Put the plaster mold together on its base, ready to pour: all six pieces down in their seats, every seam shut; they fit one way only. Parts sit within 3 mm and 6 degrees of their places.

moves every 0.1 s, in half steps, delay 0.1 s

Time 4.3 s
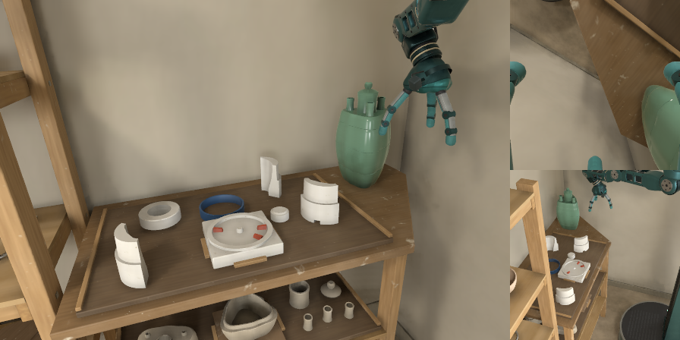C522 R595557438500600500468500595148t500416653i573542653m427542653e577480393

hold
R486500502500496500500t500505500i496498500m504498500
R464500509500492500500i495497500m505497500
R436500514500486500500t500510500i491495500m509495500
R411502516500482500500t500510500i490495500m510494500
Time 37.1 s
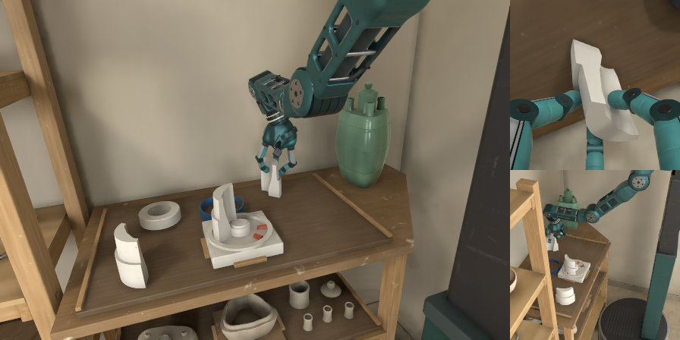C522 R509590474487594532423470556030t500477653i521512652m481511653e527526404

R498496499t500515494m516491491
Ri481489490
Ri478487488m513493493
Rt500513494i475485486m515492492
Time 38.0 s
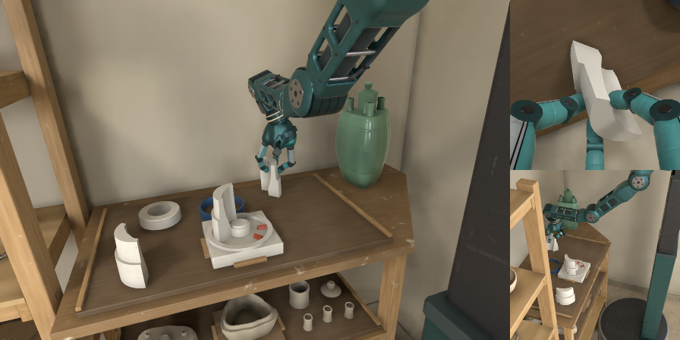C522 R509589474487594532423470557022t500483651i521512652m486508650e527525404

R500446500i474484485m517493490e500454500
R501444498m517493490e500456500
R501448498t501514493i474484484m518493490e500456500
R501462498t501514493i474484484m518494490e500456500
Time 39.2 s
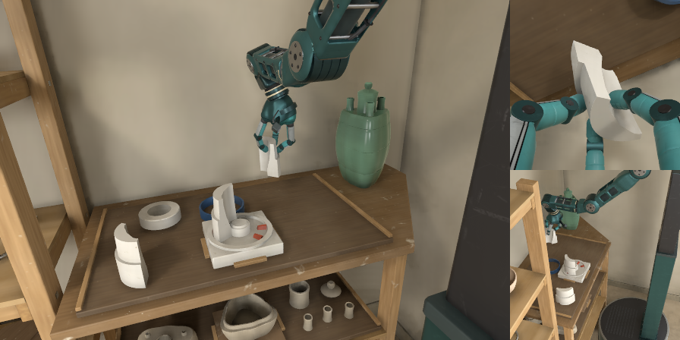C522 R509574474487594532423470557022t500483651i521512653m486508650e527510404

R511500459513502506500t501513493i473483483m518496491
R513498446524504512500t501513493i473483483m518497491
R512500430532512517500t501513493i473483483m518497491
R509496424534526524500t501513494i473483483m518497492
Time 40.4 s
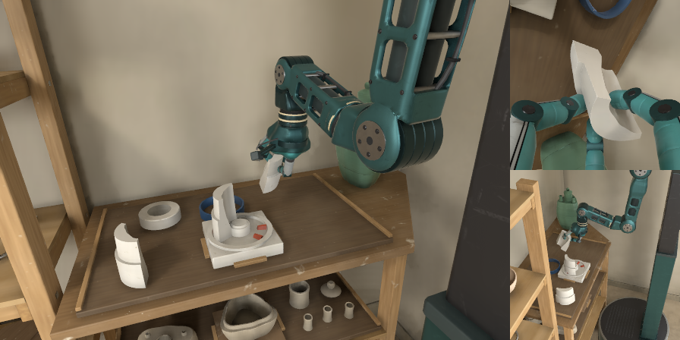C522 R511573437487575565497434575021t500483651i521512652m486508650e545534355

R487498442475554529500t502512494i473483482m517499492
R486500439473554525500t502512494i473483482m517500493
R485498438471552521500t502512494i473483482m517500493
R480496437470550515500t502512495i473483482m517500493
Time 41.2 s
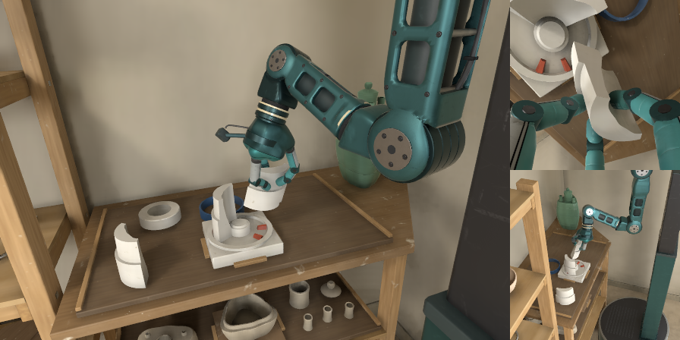C522 R504573409506594535569471567022t500483651i521512652m486508650e548534349

R448508435473518472500t502512494i473482481m517502493
R441512444478504472500t502512494i473482481m517502493
R446514469487498481500t502512494i473482481m517502493
R456514496494498491500t502512494i473482481m517502493
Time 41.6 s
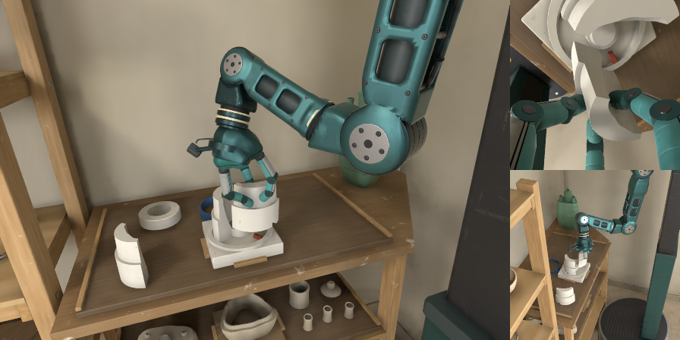C522 R495575397525595516573470561022t500483651i521512652m486508650e539533357

R475510507498498499500t502512494i473482481m517502493
Rt502512494i473482481m517502493
R502498501t502512494i473482481m517502493
R500498500t502512494i473482481m517502493
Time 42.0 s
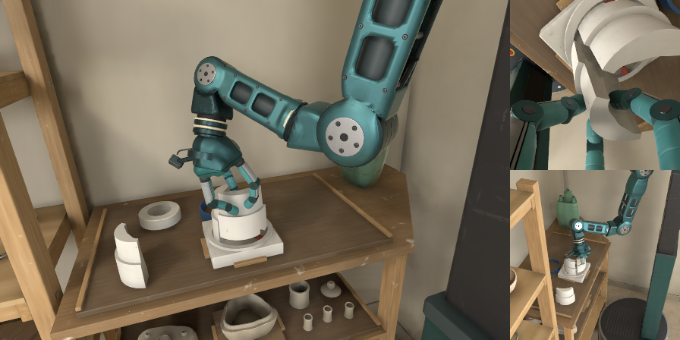C522 R488577395532594512570468564022t500483651i521512652m486508650e533532360

Rt502512494i473482481m517502493
Rt502512494i473482481m517502493
Rt502512494i473482481m517502493
R500498503t502512494i472482481m517502493
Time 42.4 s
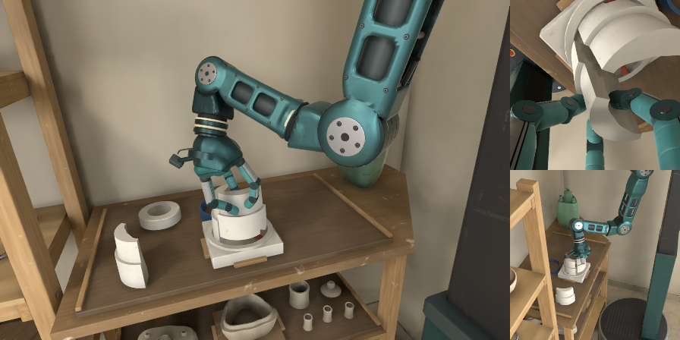C522 R488577395531594512570468564022t500483651i521512652m486508650e533532360

R501500506t502512494i472482481m517502493
R499504509499500502500t502512494i472482481m517502494
R498508510497500500500t502512494i472482481m516502494
R499510509497502500500t502512494i472482481m516502494
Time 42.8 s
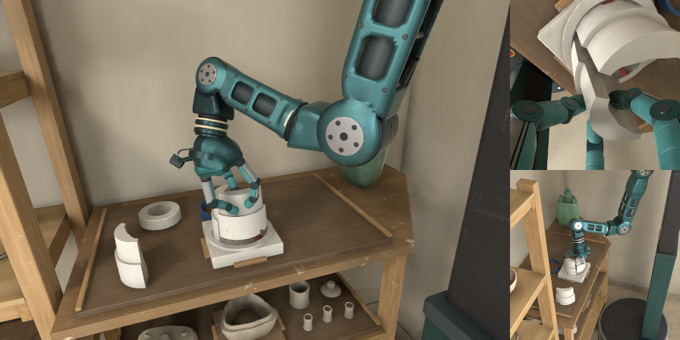C522 R488578396531594512571469564022t500483651i521512652m486508650e533532360

R499512504t502512494i472482481m517502493
R499514502t502512494i472481481m517502493
R500514500t502512495i472481481m517502494
R502512501t502512495i472481481m516502494
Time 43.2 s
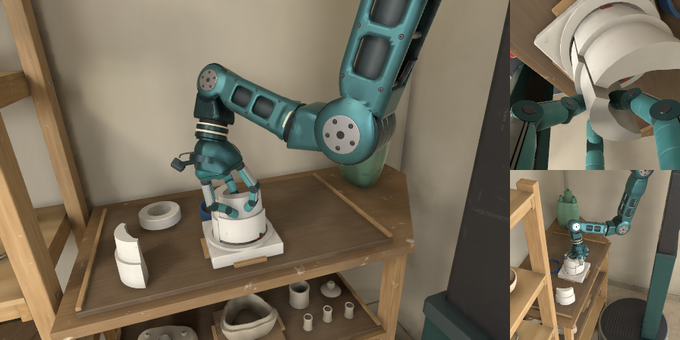C522 R487581397531595510571470564022t500483651i521512652m486508650e533532361

R500510503t502512494i472481481m516502494
R499508502t502512494i472481481m517502494
Rt502512494i472481481m517502494
Rt502511494i472481480m517502493
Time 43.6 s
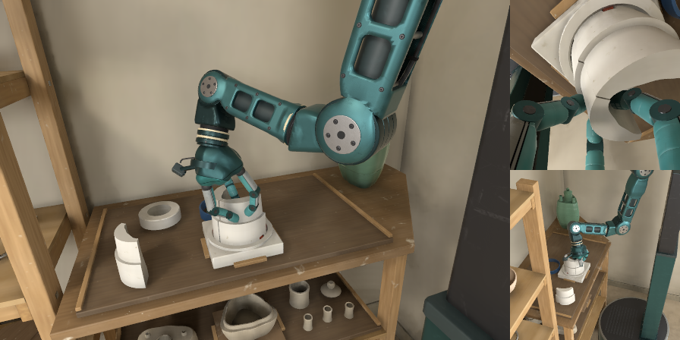C522 R487583397531595510571470564021t500483651i521512652m486508650e533532361

Rt502511494i472481480m517502493
Rt502511495i472481481m517502494
Rt502511495i472481481m516502494
Rt502511495i472481481m516502494
R498502499t501507497i481487489m509498497
Rt500502499i495497498m503500499
Rt500499500i501500500m499500500
Rt500498500i501500500m499501500
R499502502t500498500i501500500m498501500
Rt500497500i501500500m498501500
Rt500491500i505503499m493504500
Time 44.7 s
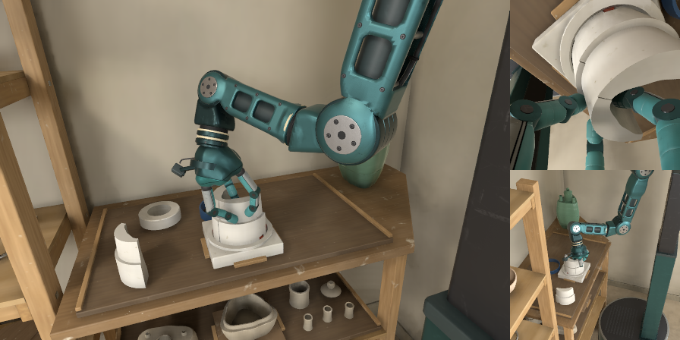C522 R487584397531595510571470564026t500481651i524514653m484509651e533532361

Rt500487501i506504499m489506501
Rt500490501i504503500m490506502
Rt500496501i501500500m494503501
R498494499m498501501
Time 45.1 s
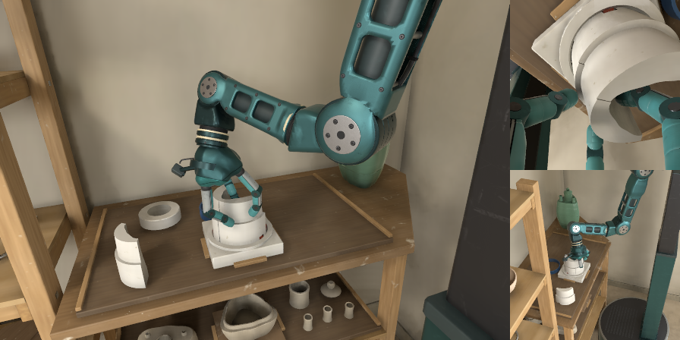C522 R487584397531595510571470564045t500470652i528516652m475515651e533532361

R497472498
R485450497501500506500t500499500
R461436493506502519500
R437436485508496530500t500498500i501500500m499501500
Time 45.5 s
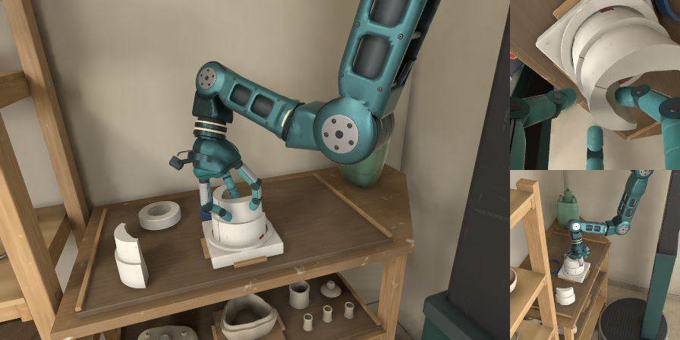C522 R486578397529595511572471563046t500469652i528516652m473516652e532532362

R418450477503476531500
R403468474498456528500t500498500i501501500m498501500
R399486474498444523500
R398498475500440517500t500498500i502501500m498501500
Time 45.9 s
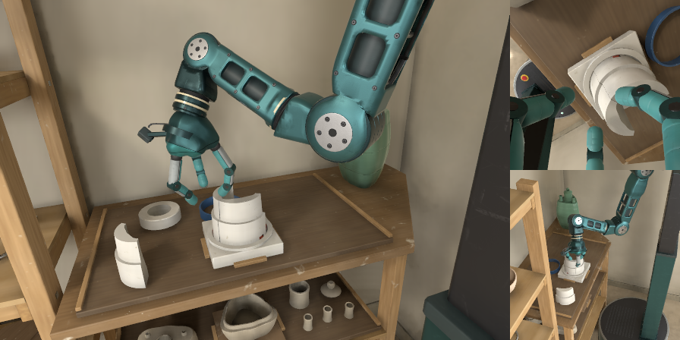C522 R469567393506599516565484574049t500467652i528516652m472516652e528531362

R402506476504438512500
R409508476506438512500t500498500i502501500m498501500
R414512477507438507500
R419516480507440500500
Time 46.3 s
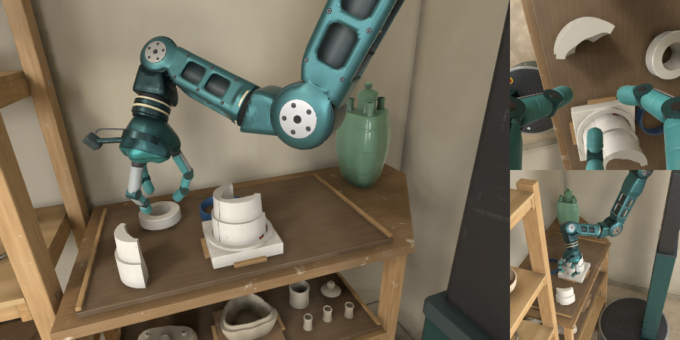C522 R447568387489598517528487595053t500465652i530517652m470517653e516526365

R428520484501450491500
R444522486498464486500
R465522490498480489500
R483522493501490496500
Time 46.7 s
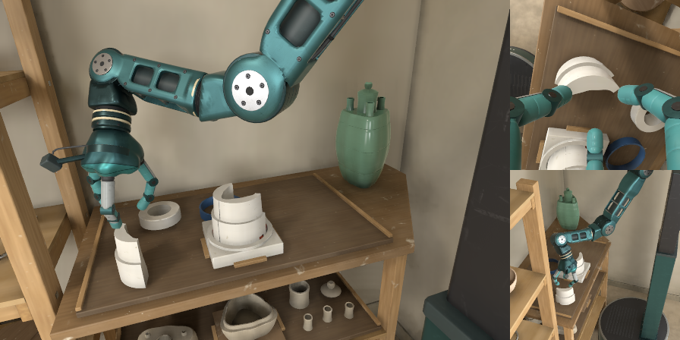C522 R432572383488598514491485598055t500464652i531518652m469518653e499516368

R495512497
R501502498499500502500
hold
hold
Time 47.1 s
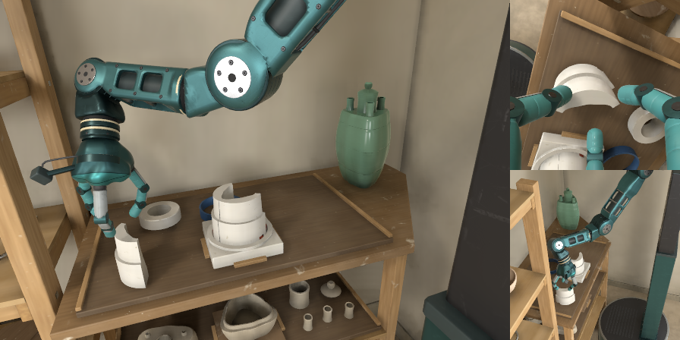C522 R430575382489599513487485598055t500464652i531518652m469518653e495513369

R498512499
R500526497
R501540496
R502548497t500503500i498499500m502499500
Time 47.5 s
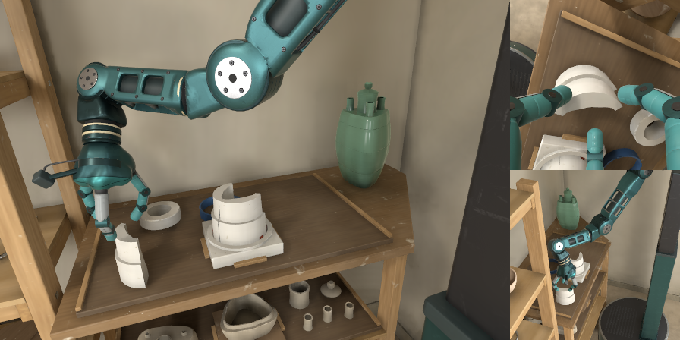C522 R430578382489599513487486598055t500464652i531518652m469518653e495513369

R502544497t500505499i494497498m506496498
R501536498t500502500i498499500m502499500
R500528500t500504500i496498500m504498500
R499520502t500504501i498499501m503498501
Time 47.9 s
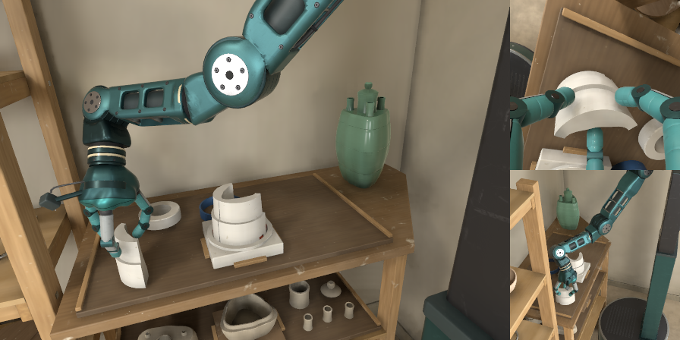C522 R430587381489599513487486598047t500468652i527516651m473516652e494512369

R500512500i497498500
R500504500t500505500i496498500m504498500
Rt500506500i496498500m504497500
Rt500506500m504497500
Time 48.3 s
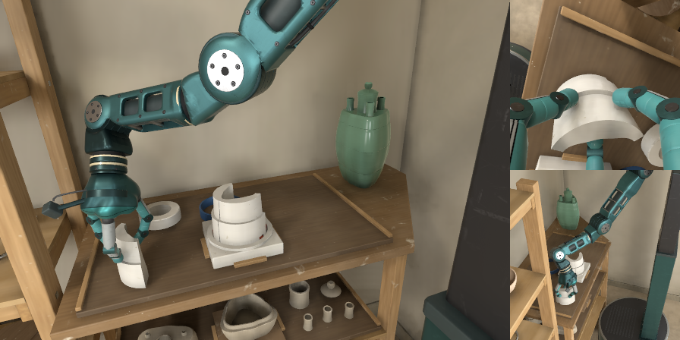C522 R430590382489599513487486598040t500472653i525514652m476514653e493511369

Rt500505500i496498500m504498500
Rt500505500i496498500m504497500
Rt500501500m501500500
Ri496498500
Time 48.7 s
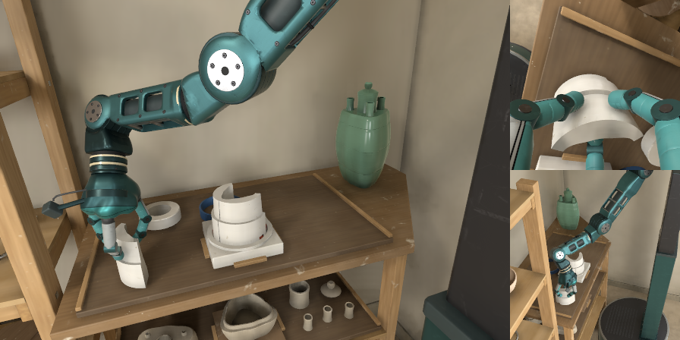C522 R430590382489599513487486598030t500478653i521512652m479512653e493511369

Ri496498500
R500498500t500506498i496498498m507496497
Rt500513495i488493494m516491493
R499494502t500516493i484491491m520488490
R493482510m519489490
R488468524t500514493i485491491m520488489
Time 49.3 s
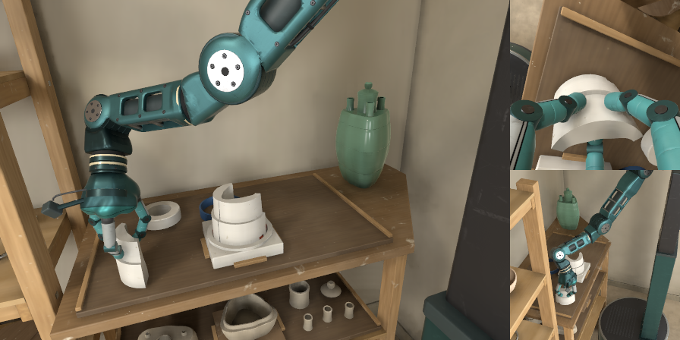C522 R430590382489599513487486598025t500481652i517510652m480512653e493511369

R485462550502494501500t500515493i485492492m524486486
R486460576504484501500t500516492i484491491m527484484
R499458589509464504500t500517492i483491490m528483483
R513462587514448505500i483491490m526484484
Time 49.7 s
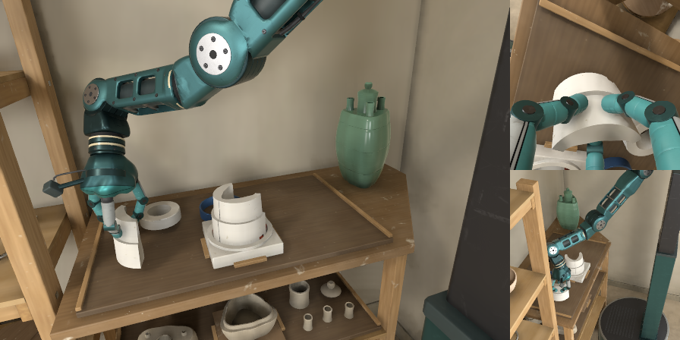C522 R427583391488598514482484597022t500483652i514508650m479512653e489504375

R523470575518442503500i483492490m526484484
R525474559519442504500i484492491m527484484
R521484539518456503500i484493491
R516490523513472502500t499515492i484493491m527483483
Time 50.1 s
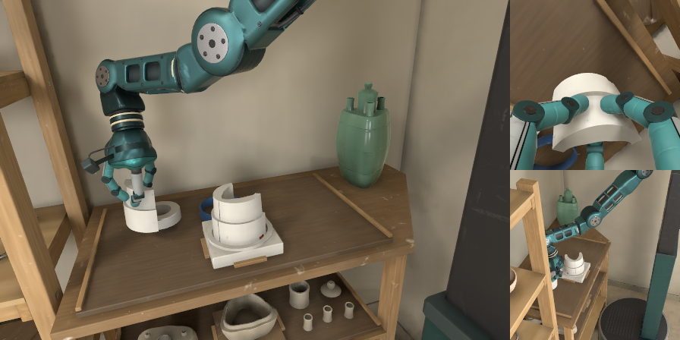C522 R430576408478596518446473580021t500484651i513508650m479512653e491503380

R506496512508486503500t499515492i484494491m527483483
Rt499515492i484494491m527483483
R500498500t499515492i484494491m527483483
Rt499515492i484495491m527483483
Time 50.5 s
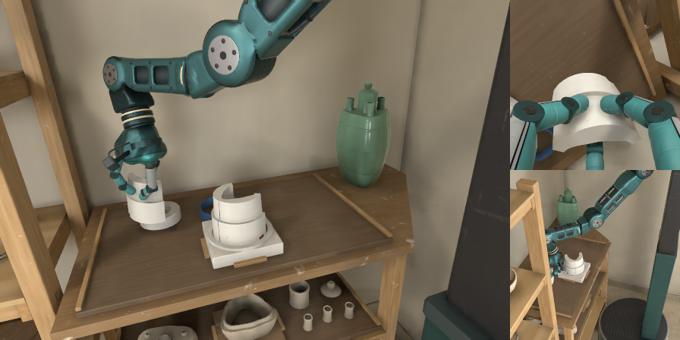C522 R432575411473594520437467570021t500484651i513508650m479512653e493506380

Rt499515492i484495491m527483483
R502498501t499515492i484495491m527482483
R509494516503498502500t499515492i483496491m527482482
R516490536510492507500t499515492i484496491m527482482
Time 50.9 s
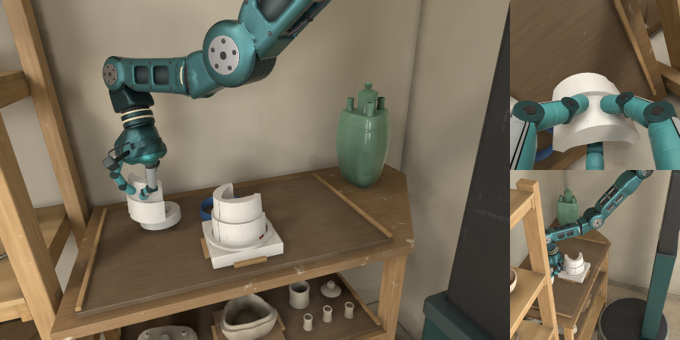C522 R432575412473594521437467570021t500484651i513508650m479512653e493506380

R528490554520478514500t499515492i484496491m527482482
R536492564527464514500t499515492i484497492m527482482
R535492561522452496500t499514492i484497492m527482482
R528490554512448476500t499514492i484497492m527482482
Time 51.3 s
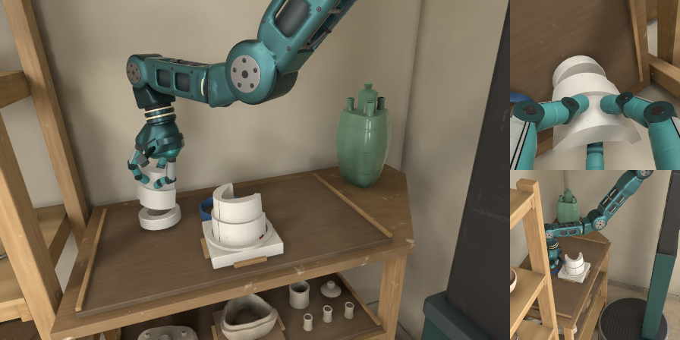C522 R438573423462588527428453551021t500484651i513508650m479512653e501513380

R523490548502446465500t499514493i484498493m527482482
R522494542497446462500t499514493i485498493m528482482
R529494539500442466500t498514493i485498493m528482482
R536492540502438472500t498514493i485499493m528481481
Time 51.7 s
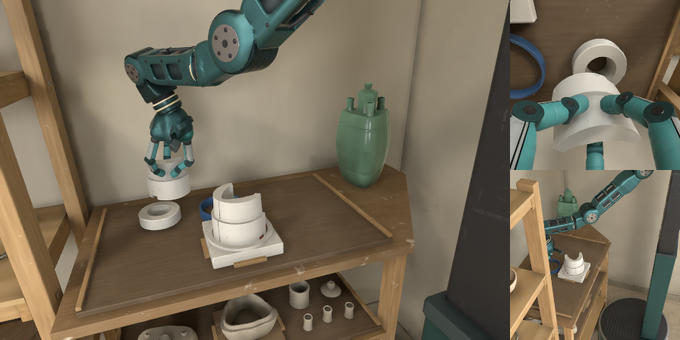C522 R444572433475596515405473516021t500484651i513508650m479512653e495503388

R543496537500438478500t498514493i485499493m528481481
R544496535501438481500t498514493i485499493m528481481
R546498532500438483500t498513493i485499493m528481481
R545500529499438484500t498513493i485500494m528481481
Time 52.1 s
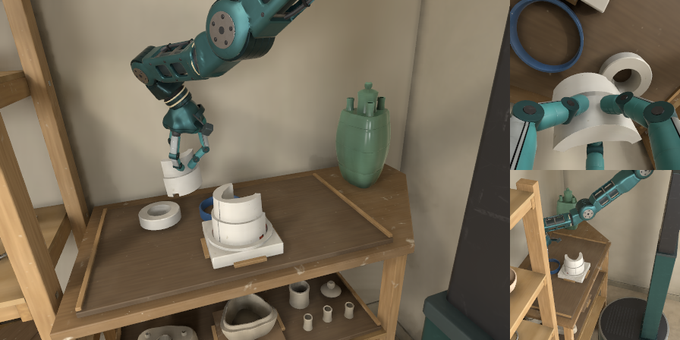C522 R453572441486599506405488471021t500484651i513508650m479512653e494498392

R547502523496438488500t498513494i486500494m528481481
R549502517495438489500t498513494i486500494m528481481
R551500511496438492500t498513494i486501494m528481481
R553500505496438492500t498513493i486501494m528481480
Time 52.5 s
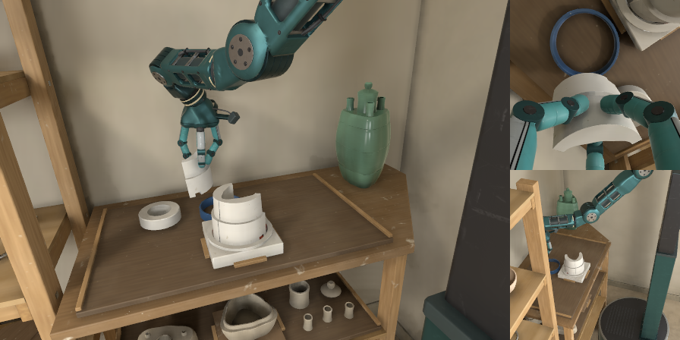C522 R463572446494600498427494432021t500484651i513508650m479512653e501506391

R553502498495438494500t498513493i486501494m528481480
R552504492493436495500t498513493i486502494m528481480
R552504485492436497500t498513494i486502495m528480481
R551504479491438499500t498513494i486502495m528480481
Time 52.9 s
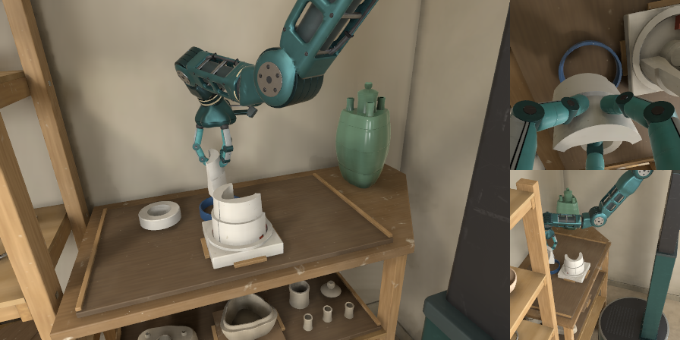C522 R474573445500600492465493407021t500484651i513508650m479512653e512516386

R548504473490438500500t498513494i486503495m528480481
R548506465488436499500t498513494i486503495m528480481
R551508455487438501500t498513494i486503495m528480481
R552510443487444501500t498513493i486503495m528480480
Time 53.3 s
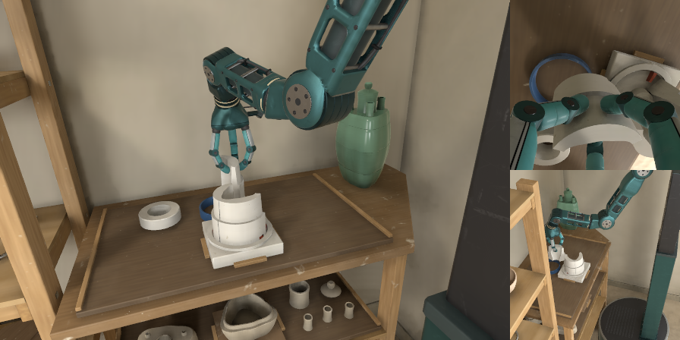C522 R485575439506599486510486402021t500484651i513508650m479512653e523524380

R548508434492464501500t498513493i486503495m528480480
R539508430496484499500t498513493i486503495m528480480
R523508438497492500500t498513494i486503495m528480480
R509508452497494500500t498513494i486503495m528480480
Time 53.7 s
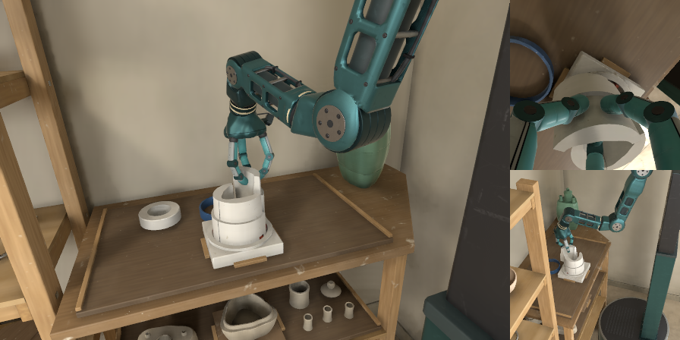C522 R494577425509598483532481407021t500484651i513508650m479512653e533531369

R501504474t498513494i486503495m528480480
Rt498513493i486503495m528479480
Rt498513493i486503495m528479480
Rt498513493i486503495m528479480
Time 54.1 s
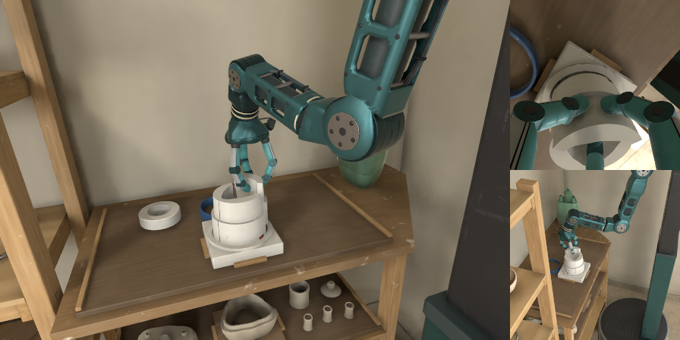C522 R495578420509598482534480408021t500484651i513508650m479512653e536532364

Rt498513494i486503495m528479480
R497502498500498500500t498513494i486503495m528479480
R493506495t498513494i486503495m528479480
R495510497501498498500t498513493i486503495m528479480
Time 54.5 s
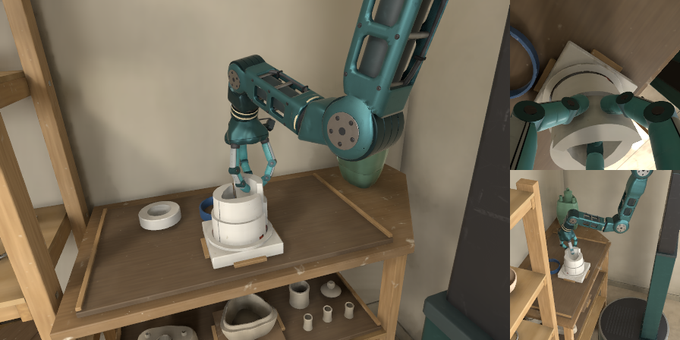C522 R494578420509598482535480408021t500484651i513508650m479512653e536532364

R498512499t498513493i486503495m528479480
R500514500t498513493i486503495m528479480
R500512500t498513494i486503495m528479480
R500510500t498513494i486503495m528479480
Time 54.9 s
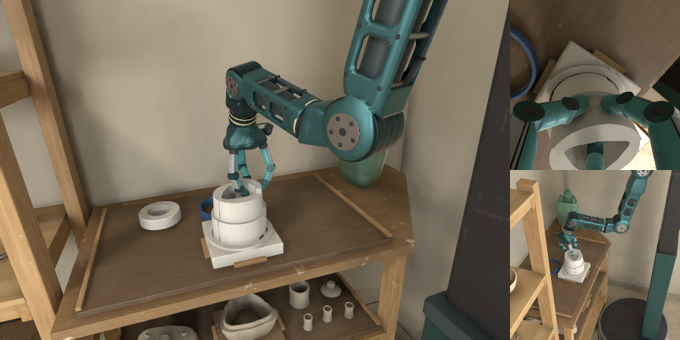C522 R494581420510598483535480408021t500484651i513508650m479512653e536532363

R500508497t498513494i486503495m528479480
Rt498513493i486503495m528479480
Rt498513493i486504495m528479480
Rt498513493i486504495m528479480
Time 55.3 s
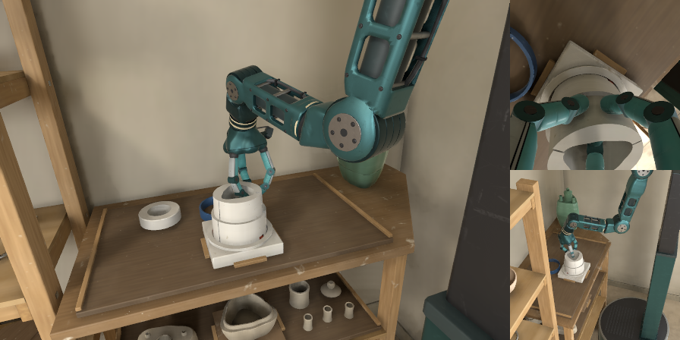C522 R494583420510598483535480408021t500484651i513508650m479512653e536532363

Rt498513493i486503495m528479480
Rt498513493i486503495m528479480
Rt498513494i486503495m528479480
R500500500t499510495i492499497m522484486
Rt500503499i496501499m508494497
Rt500499500i501500500m499500500
Rt500499500i501501500
Rt500498500i502501500m499500500
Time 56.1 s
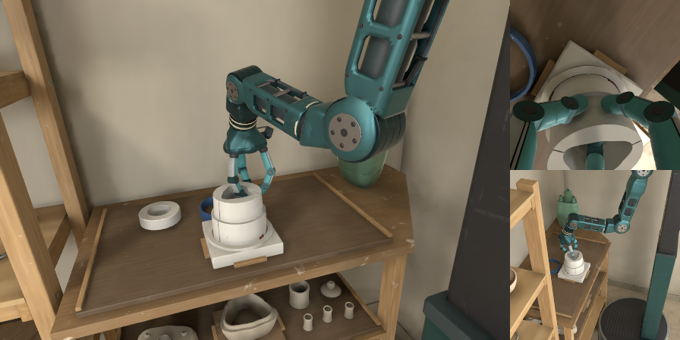C522 R494583420510598483535481408024t500482652i514508650m476514654e536532363

Rt500498500i502501500m499500499
Rt500492500i506503500m497502499
Rt500488501i510506502m493504499
Ri510506502
Rt500494501m498501500
